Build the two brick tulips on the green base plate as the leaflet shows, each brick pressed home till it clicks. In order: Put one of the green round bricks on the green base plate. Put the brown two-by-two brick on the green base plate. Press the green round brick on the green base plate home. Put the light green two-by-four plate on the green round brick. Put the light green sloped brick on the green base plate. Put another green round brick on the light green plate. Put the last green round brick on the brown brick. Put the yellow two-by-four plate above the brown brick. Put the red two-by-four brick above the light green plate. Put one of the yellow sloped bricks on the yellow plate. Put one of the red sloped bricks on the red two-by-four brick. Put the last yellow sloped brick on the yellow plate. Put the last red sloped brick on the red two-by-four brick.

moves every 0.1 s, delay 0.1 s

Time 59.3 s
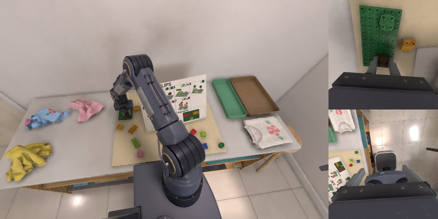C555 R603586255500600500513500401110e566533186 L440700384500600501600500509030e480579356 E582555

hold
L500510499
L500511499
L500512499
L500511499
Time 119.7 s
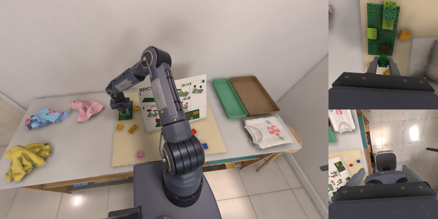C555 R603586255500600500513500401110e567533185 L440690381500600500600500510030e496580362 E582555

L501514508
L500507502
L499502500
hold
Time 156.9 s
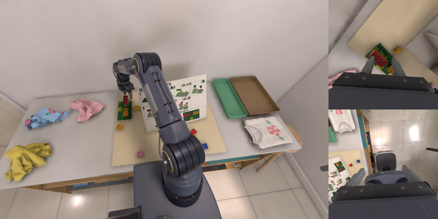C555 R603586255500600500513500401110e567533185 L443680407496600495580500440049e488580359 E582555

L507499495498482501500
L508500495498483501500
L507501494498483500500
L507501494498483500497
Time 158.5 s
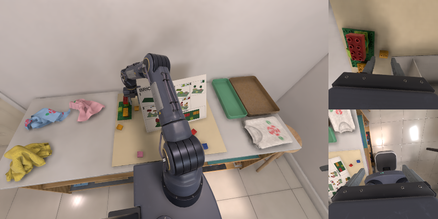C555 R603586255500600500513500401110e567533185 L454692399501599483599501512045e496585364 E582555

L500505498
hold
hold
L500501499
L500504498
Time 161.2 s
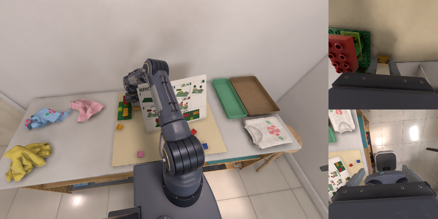C555 R603586255500600500513500401110e567533185 L455702398501599483599501511030e495591365 E582555

L499485501
L498480501
L496476501
L495474500
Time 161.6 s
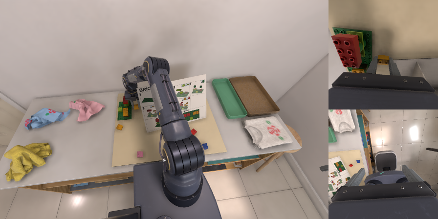C555 R603586255500600500513500401110e567533185 L454695399501599483599501511030e496586364 E582555

L493473498
L490475495
L485483490
L480491486
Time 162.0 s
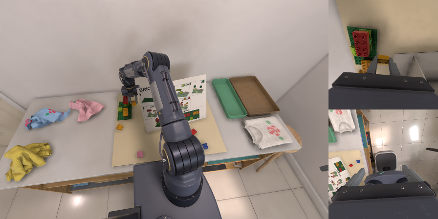C555 R603586255500600500513500401110e567533185 L451685398501599483599501511030e495580362 E582555

L477496482
L477498481
L481502485
L486505489
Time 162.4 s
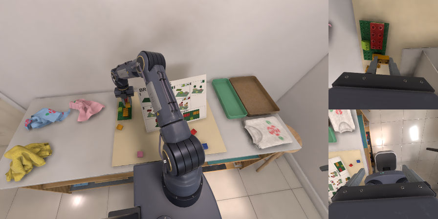C555 R603586255500600500513500401110e567533185 L441683391501599483599501511030e489580360 E582555

L492507493
L496507495
L499504497
L500501498
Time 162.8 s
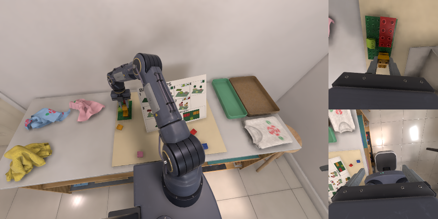C555 R603586255500600500513500401110e567533185 L438686388501599483599501511030e488582360 E582555

hold
hold
L500501499
L501502498
L501502499
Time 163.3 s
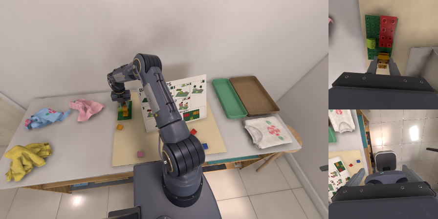C555 R603586255500600500513500401110e567533185 L438687388501599483599501511030e488582360 E582555

L501502499
hold
hold
hold
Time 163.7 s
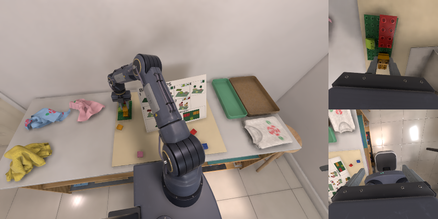C555 R603586255500600500513500401110e567533185 L439688388501599483599501511030e488582360 E582555

L501501499
L501502499
L501503499
L501504498
L501504498
L501505498
L501506498
L501507498
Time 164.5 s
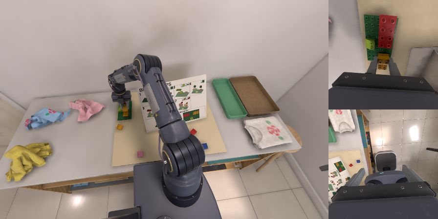C555 R603586255500600500513500401110e567533186 L439689388501599483599501511030e488583360 E582555

L501506498
L501507497
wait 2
L501505498
L500503498
L500501498
L501499498
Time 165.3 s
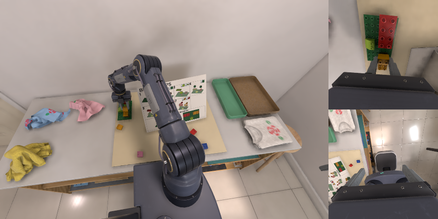C555 R603586255500600500513500401110e567533186 L439689388501599483599501511030e487583360 E582555

L501498498
L500497498
hold
L499497499
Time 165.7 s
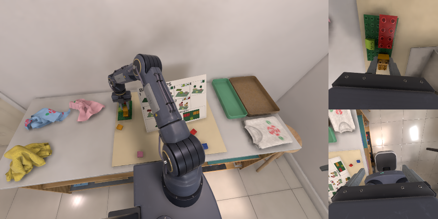C555 R603586255500600500513500401110e567533185 L439688388501599483599501511030e488582360 E582555

hold
hold
hold
L500500499
L500501500500500500516
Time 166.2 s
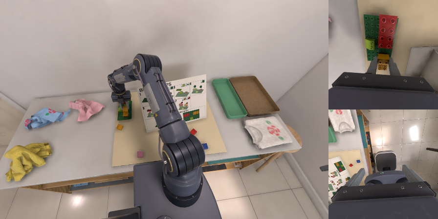C555 R603586255500600500513500401110e567533185 L439688388501599483599501511030e488582360 E582555

L500501500
hold
hold
hold
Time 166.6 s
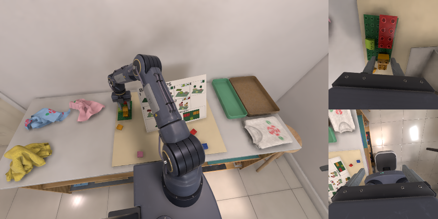C555 R603586255500600500513500401110e567533185 L439689388501598483599501511046e488583360 E582555

hold
L500493499
L500486498501501500500
L498481491502502500500
L495481481504504500505
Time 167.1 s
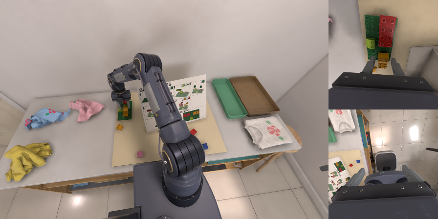C555 R603586255500600500513500401110e567533185 L439685387501599484599501510046e488578358 E582555

L491484467506506500500
L489489456508508500500
L496492452508509500500
L506492454506509500500e504474484
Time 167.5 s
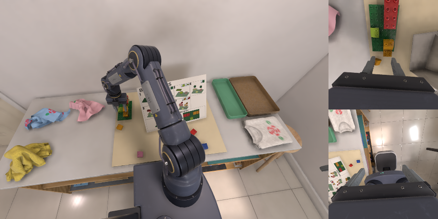C555 R603586255500600500513500401110e567533185 L435679373500600493600500500051e486565350 E582555

L514492457504509500500e513479491
L519492459504510500500e516481492
L529491467503510500500e518479489
L539490477501509500500
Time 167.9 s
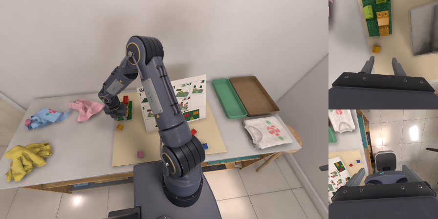C555 R603586255500600500513500401110e567533185 L442676355499600500599501487051e492555345 E582555

L547489488500509499500
L550488492500509499500
L549486494500509500500
L549486495499509500500
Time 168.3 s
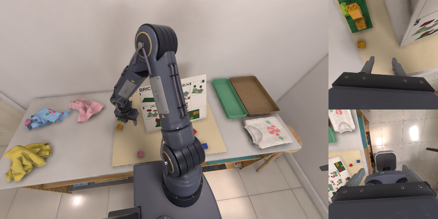C555 R603586255500600500513500401110e567533186 L461671350500600501596501474051e503544338 E582555

L549492498499509500500
L550497502500510499500
L553499506500510499500
L551499508500510500500
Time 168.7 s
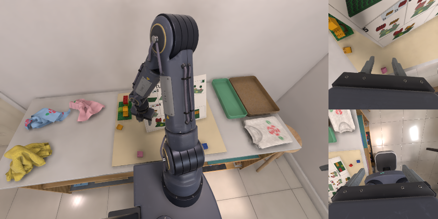C555 R603586255500600500513500401110e566533186 L483668350500600501592501460051e512538331 E582555

L552499510500511500500
L550500510500510499500
L549504508500510499500
L547508504500510500500
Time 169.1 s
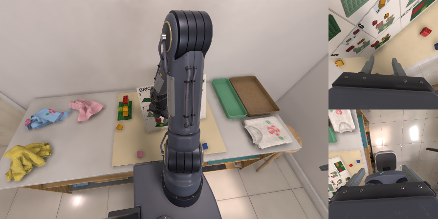C555 R603586255500600500513500401110e566533186 L505669354500600501585501447051e517537329 E582555

L546512500500510500500
L545515496500510499500
L545519493500510499500
L547522492500511499500
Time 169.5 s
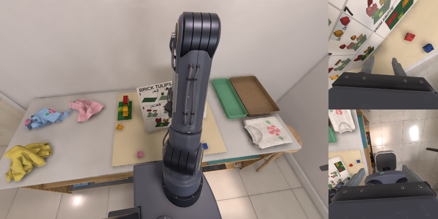C555 R603586255500600500513500401110e566533186 L524675354500600500576501435051e526541335 E582555

L547523492500511500500
L545524492501510500500
L537525492501506499500
L528525493500502499500
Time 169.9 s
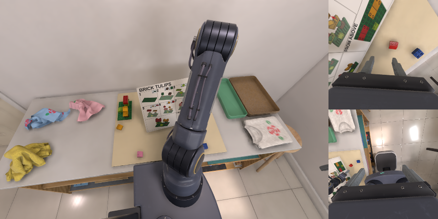C555 R603586255500600500513500401110e566533186 L544685351499600501565501424051e542550341 E582555

L518521495
L511515496
L504507498
hold
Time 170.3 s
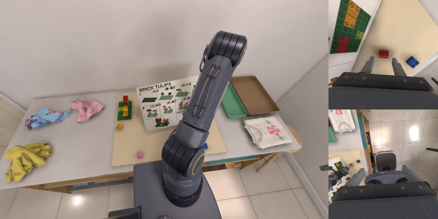C555 R603586255500600500513500401110e566533185 L551694349500600501565501424051e549556344 E582555

hold
L500499499
hold
L499500499500500500497
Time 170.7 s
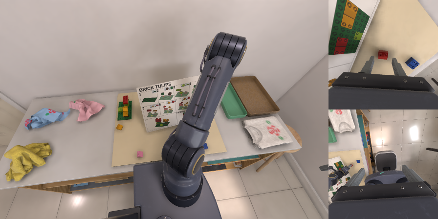C555 R603586255500600500513500401110e566533186 L551694349500600501565500424051e549556344 E582555

L498503500500500500497
L499507501
L500510501
L500512500
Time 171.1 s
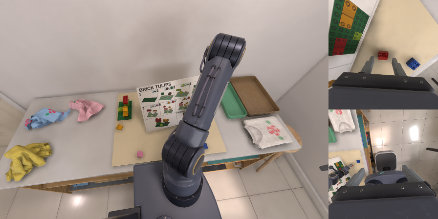C555 R603586255500600500513500401110e566533186 L551696350500600500565500424048e550559347 E582555

L500513499500500500496
L500511499
L500508500
hold
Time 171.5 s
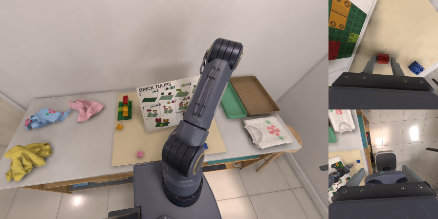C555 R603586255500600500513500401110e566533185 L551701350500600500565500424044e551564349 E582555

hold
hold
L500500499501500499460
L500500499501500500460
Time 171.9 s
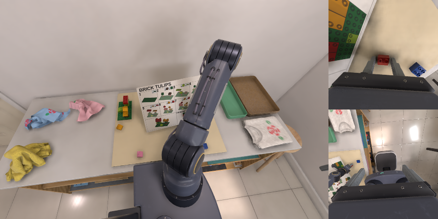C555 R603586255500600500513500401110e566533185 L552702350500600501565501424044e551564350 E582555

L499499499500500500460
hold
L499499499500500500465
hold
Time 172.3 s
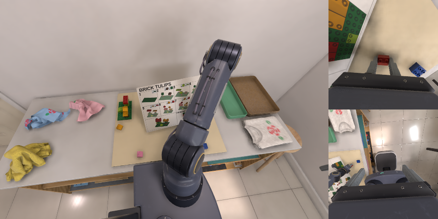C555 R603586255500600500513500401110e566533185 L552702350500600501565501424031e551564350 E582555

hold
hold
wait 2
L500493499
L500485500
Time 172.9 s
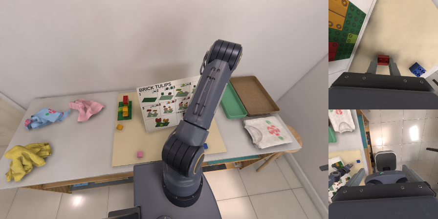C555 R603586255500600500513500401110e566533185 L552701350500600501565501424031e551564349 E582555

L496475499
L490468499500499500500
L477467501500495500500
L464470504500491500500
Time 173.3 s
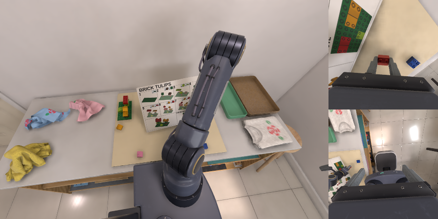C555 R603586255500600500513500401110e566533186 L547689350500600501567501426031e544552342 E582555

L456473504500489500500
L454473503500488500500
L453474503500488500500
L454476504500488500500
